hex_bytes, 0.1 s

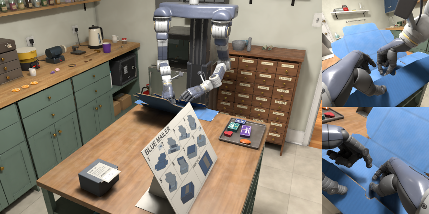R 73 788 1578, 34 94 -7, -26 3 -97, 1, tips 15 35 124, 16 58 125, 7 44 74, -10 40 66, -21 39 59. L 124 747 1583, -63 77 12, 60 38 71, 42, tips 18 -5 125, 15 -80 125, 6 -43 75, -10 -40 66, -21 -39 60. Base. Camera 1685, -1 45 89, 100 2 0

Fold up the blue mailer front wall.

800800800800800800E948008008008008008008008008008008008008008008007F67FE80B800800800B4E8047F17FE800800800800800800800800800800800800800800800
